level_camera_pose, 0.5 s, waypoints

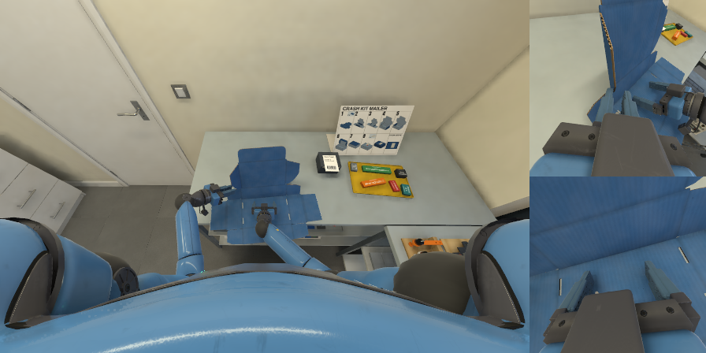R -2 883 375, 0 66 75, 100 0 0, 94. L -164 763 401, 69 51 52, 64 -9 -76, 19. Base. Head 0 58. Camera 904, 0 85 53, 100 0 0
R499721344500566575600500500094 L459691350569551552564491424019 B500500500 E500500

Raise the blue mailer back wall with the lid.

R500722344500567575600501500094 L458690356570557543565475428023
